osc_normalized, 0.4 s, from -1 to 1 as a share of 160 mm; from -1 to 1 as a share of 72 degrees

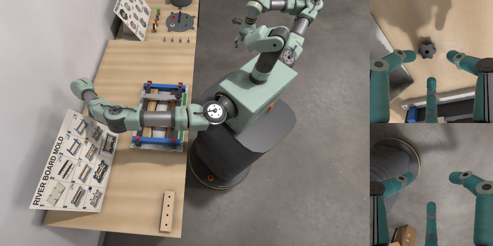R 334 -354 170, 0 0 -100, -29 -96 0, 64, tips 0 -40 147, 35 20 147, -35 20 146. L 542 544 75, 0 0 -100, 84 -55 0, 56, tips 0 36 146, 31 -18 147, -31 -18 147. Base. Camera -154 519 1002, 34 -27 -90, -65 -76 -1

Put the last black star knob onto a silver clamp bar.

[0.000, 0.000, 0.000, 0.000, 0.000, 0.000, 0.10, 0.000, 0.000, 0.000, 0.000, 0.000, 0.000, 0.000, 0.000, 0.000, -0.006, 0.030, -0.044, -0.002, 0.002, 0.005, 0.21, 0.000, 0.000, 0.000, 0.000, 0.000, 0.000, 0.000, 0.000, 0.000, 0.000, 0.000, 0.000]
